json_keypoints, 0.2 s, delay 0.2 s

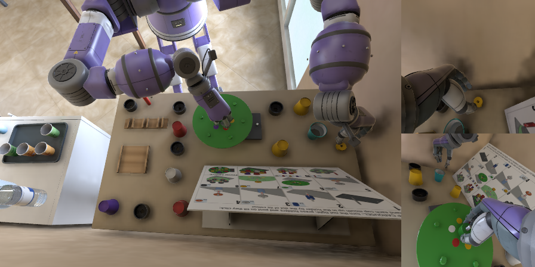R 479 65 83, -2 5 -100, 91 41 1, 22, tips 15 26 125, 23 63 125, 6 62 125, -10 43 56. L 634 412 70, 19 3 -98, 17 -99 0, 38, tips 15 -20 125, 23 -73 126, 6 -73 126, -10 -40 66. Camera 782 16 721, -39 -4 -92, 20 97 -13
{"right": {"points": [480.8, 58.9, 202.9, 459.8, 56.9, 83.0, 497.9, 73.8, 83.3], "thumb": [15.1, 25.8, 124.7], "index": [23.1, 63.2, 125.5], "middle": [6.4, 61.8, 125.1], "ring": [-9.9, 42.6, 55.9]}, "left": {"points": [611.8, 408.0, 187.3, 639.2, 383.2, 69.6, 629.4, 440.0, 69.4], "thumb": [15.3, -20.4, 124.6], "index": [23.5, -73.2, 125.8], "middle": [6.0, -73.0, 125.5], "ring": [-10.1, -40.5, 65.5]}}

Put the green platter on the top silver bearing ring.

{"right": {"points": [481.1, 59.7, 201.9, 459.3, 57.6, 82.0, 499.0, 74.8, 82.3], "thumb": [15.0, 24.5, 124.8], "index": [23.0, 64.3, 125.7], "middle": [6.4, 63.0, 125.3], "ring": [-9.9, 42.1, 56.0]}, "left": {"points": [615.6, 409.9, 161.5, 643.4, 385.2, 43.8, 632.8, 442.4, 43.6], "thumb": [15.3, -20.5, 124.7], "middle": [6.0, -73.7, 125.1], "ring": [-10.1, -40.5, 65.0]}}
